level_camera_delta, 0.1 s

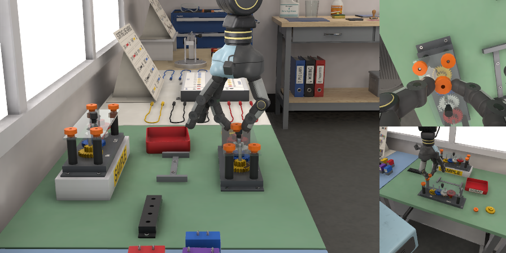R 102 318 1170, 0 100 0, -94 0 34, 21, tips 0 -23 176, 30 100 175, 0 22 178, -30 95 176. Base. Camera 462, 0 27 96, 100 1 0

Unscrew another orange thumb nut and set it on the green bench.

R503517447499487500485t500510497i500500500m500481493r500500500 B500500500
